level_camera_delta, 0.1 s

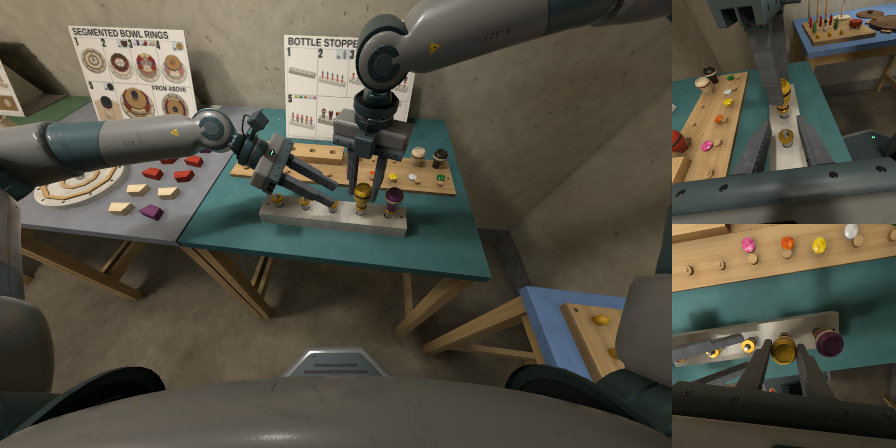R 62 364 361, 0 100 0, 91 0 -41, 40. L -14 378 370, 84 53 -11, -13 0 -99, 42. Base. Camera 470, 0 80 60, 100 0 0

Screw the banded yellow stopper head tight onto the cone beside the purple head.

R500505499500583500490 L500500500 B500500500
